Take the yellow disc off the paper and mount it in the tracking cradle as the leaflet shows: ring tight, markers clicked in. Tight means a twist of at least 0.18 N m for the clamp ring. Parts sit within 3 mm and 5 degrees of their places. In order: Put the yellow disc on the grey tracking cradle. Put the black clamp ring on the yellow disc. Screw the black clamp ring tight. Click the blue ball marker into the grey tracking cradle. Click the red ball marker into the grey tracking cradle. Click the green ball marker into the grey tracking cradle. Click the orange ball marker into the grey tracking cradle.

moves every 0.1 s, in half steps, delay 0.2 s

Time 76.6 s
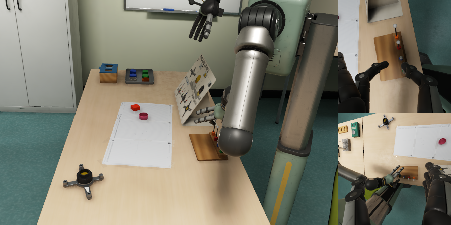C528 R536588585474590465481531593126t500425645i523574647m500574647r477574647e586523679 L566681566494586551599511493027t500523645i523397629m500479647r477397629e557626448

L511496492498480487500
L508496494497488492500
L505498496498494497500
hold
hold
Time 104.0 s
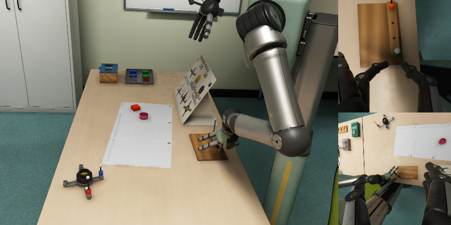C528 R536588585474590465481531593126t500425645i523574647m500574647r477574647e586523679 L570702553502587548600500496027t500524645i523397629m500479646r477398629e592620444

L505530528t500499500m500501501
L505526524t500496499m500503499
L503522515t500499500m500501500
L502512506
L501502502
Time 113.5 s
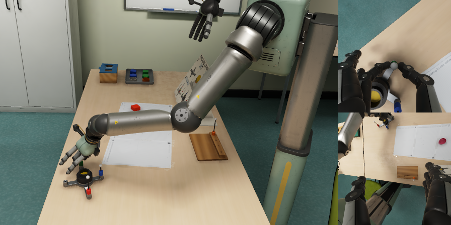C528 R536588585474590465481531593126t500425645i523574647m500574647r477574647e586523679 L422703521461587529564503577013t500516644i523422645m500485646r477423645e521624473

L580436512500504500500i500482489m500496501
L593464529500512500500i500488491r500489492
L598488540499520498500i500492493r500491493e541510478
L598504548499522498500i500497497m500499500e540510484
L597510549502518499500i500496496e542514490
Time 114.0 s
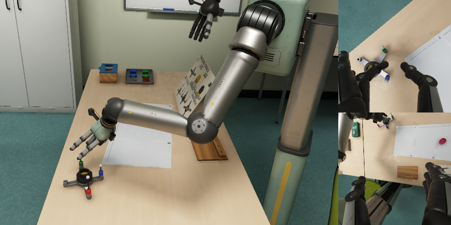C528 R536587585474590465480531593126t500425645i523574647m500574647r477574647e586523679 L440686523462587531567503574026t500522645i523401632m500479646r477405635e534626462

L602512552502516499500i500496496r500498498e547516493
L601510551502516499500
L601510551502518499500r500499499
L598510550500516500500i500494494
L598510550500516500500
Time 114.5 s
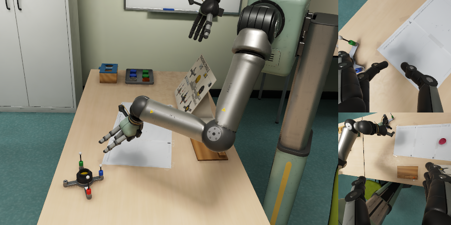C528 R536587585474590465481531593126t500425645i523574647m500574647r477574647e586523679 L466688537469587537579502561027t500523645i523402633m500478646r477398629e546630458

L598510550502516499500
L598510550502516499500i500496496
L598510550500516500500
L597510549500516500500e531506502
L598510550502516499500e530504503
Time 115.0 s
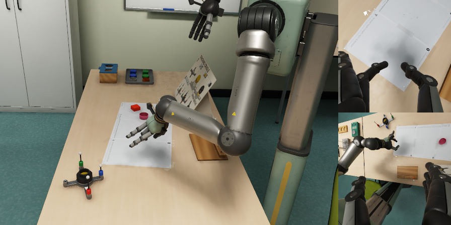C528 R536588585474590465481531593126t500425645i523574647m500574647r477574647e586523679 L496692553476587542588502547027t500523645i523401632m500478646r477397629e561633459

L597510549502516499500e529504506
L598510550502516499500i500496496e526506509
L598510550500514500500e523506511
L599510552502514499500e518506512
L598510550502516499500e512506516
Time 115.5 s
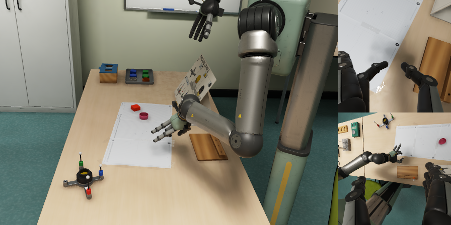C528 R536588585474590465481531593126t500425645i523574647m500574647r477574647e586523679 L522696566483588545594501533027t500523645i523402633m500478646r477397629e568634460

L598510550502516499500i500496496e507508520
L599510552500516500500
L595510550500516500500
L594510548502516499500
L589508545502514499500i500494494
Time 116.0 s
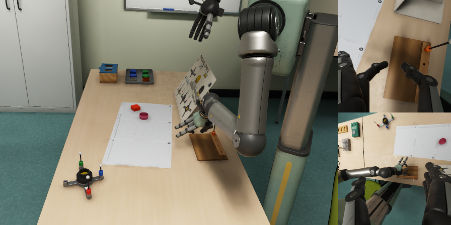C528 R536588585474590465481531593126t500425645i523574647m500574647r477574647e586523679 L546698579490588547598501521027t500523645i523402633m500478646r477397629e570636464

L569506534502510499500
L545502522500506500500
L524500510500504500500i500496496
L508500501
hold
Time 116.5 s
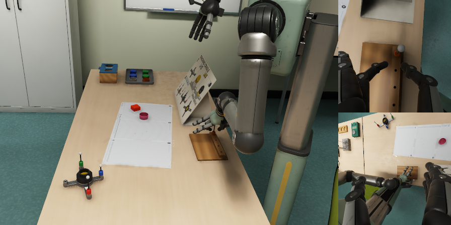C528 R537588586474590465480531593126t500425645i523574647m500574647r477574647e586523679 L567701590495588548600500509027t500523645i523401632m500478646r477398629e571639473

hold
hold
Li500496496
hold
L500500497
hold
Li500496496
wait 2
L499510508
L497520520i500496496e496506522
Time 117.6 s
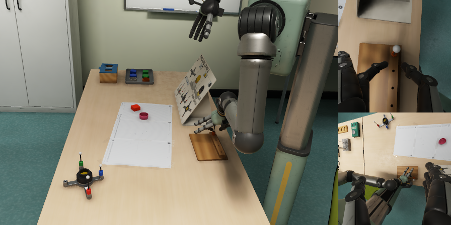C528 R536588586474590465481531593126t500425645i523574647m500574647r477574647e586523679 L567701590496587548600500509027t500523645i523402633m500478646r477398629e571639473

L497528527e497508530
L497530527t500499500i500495496m500501500e501508532
L498528521t500498499m500504499r500501501e503506525
L499522513t500495499i500498498m500509498r500503502e501504519
L499512506t500499500i500497497m500501500r500500501
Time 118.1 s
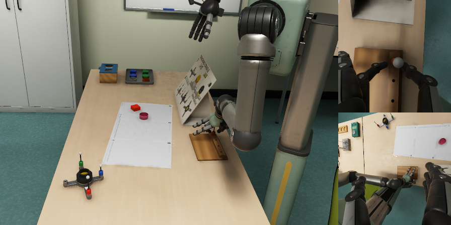C528 R536588586474590465481531593126t500425645i523574647m500574647r477574647e586523679 L566708597496588548600500509026t500523645i523400632m500479646r477398629e571641480

Lt500497500i500499499m500504499r500501501
Lt500502501m500496501r500498499
Lt500500501i500496497m500499501
Lt500497500m500502501
Lt500496500
Lt500495500m500505500
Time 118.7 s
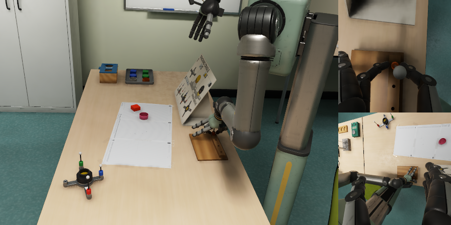C528 R536588586474590465480531593126t500425645i523574647m500574647r477574647e586523679 L565710598496587548600500509022t500521645i523400631m500481646r477397629e571641481

Lt500498500m500503499
Lt500495498i500503502m500508497r500502502
Lt500492497i500506505m500513495r500506505
Lt500491497i500506505m500513495r500508506
Lt500491497i500506505m500513495r500507506
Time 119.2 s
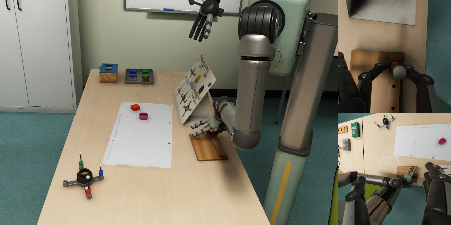C528 R536588586474590465481531593126t500425645i523574647m500574647r477574647e586523679 L565710597496587548600500509014t500517645i523398630m500485646r477397629e571641481

L502494499i500506505r500506505
L502488499i500507505r500507505
L500480497i500507504r500506504
L500476497
L500480497i500506504r500504502
